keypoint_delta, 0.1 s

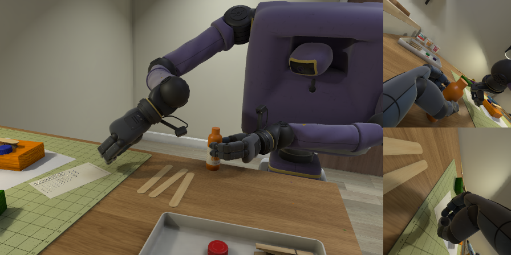R -169 268 612, -56 77 30, -49 -1 -87, 20, tips 17 22 106, 26 58 107, 7 58 107. L 70 249 641, -99 13 5, 5 0 100, 26, tips 17 -15 106, 26 -57 107, 7 -57 107. Camera 309, 1 30 95, 100 -5 0

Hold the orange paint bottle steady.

R512520512467472500482474525t500506499i500495499m500498500 L500500500499500485501500515t502463486i500525488m500515495
